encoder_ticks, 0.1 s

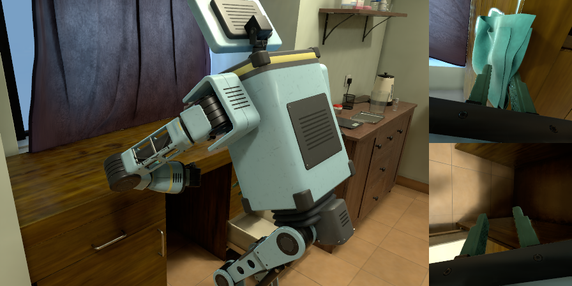R joints 10 50 -42 111 -8 -24 -40, 332 -224 605, 61 37 -70, 66 24 71, 36. L joints 75 41 -108 121 -35 -88 18, 455 160 767, 95 0 -31, -31 0 -95, 26. Torso joints 402. Base. Camera -560 934 1399, 63 -69 -36, -73 -68 4
2167,2613,1576,3315,1952,1779,1589,36,2904,2511,819,3421,1652,1042,2249,26,402,0,0,2048

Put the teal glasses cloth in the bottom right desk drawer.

2167,2613,1575,3315,1952,1779,1589,36,2903,2511,819,3421,1652,1042,2249,22,402,0,0,2048
